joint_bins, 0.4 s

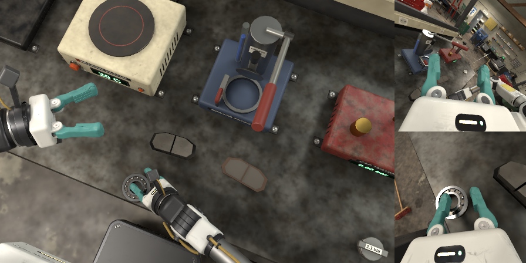R joints 63 113 49 118 44 -15 5, 361 30 40, 27 76 -59, 94 -34 -1, 36. L joints 31 3 17 145 -73 -74 -126, 413 85 418, 60 -80 -7, -71 -58 40, 72. Torso joints 841. Camera 305 -136 1009, 22 9 -97, 37 -93 0

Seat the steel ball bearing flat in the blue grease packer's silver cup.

124 133 126 118 126 133 127 127 128 128 128 128 128 128 128 255 128
